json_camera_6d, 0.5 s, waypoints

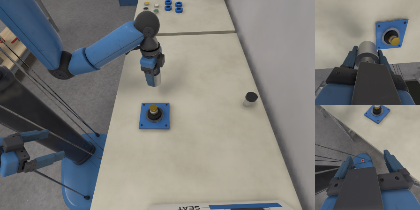R -327 122 503, 53 -5 84, 73 54 -43, 94. L -15 -115 674, 7 55 83, -34 80 -50, 58. Base. Camera 634, -7 -55 -83
{"right": {"position": [-0.327, 0.122, 0.503], "rotation": [0.431, -0.842, -0.325, 0.728, 0.537, -0.426], "gripper": 0.094}, "left": {"position": [-0.015, -0.115, 0.674], "rotation": [0.938, 0.246, -0.245, -0.339, 0.797, -0.500], "gripper": 0.058}, "base": [0.000, 0.000, 0.000]}

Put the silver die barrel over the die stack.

{"right": {"position": [-0.328, 0.122, 0.503], "rotation": [0.430, -0.842, -0.326, 0.728, 0.537, -0.426], "gripper": 0.094}, "left": {"position": [-0.021, -0.027, 0.623], "rotation": [0.937, 0.244, -0.248, -0.340, 0.795, -0.503], "gripper": 0.048}, "base": [0.000, 0.000, 0.000]}
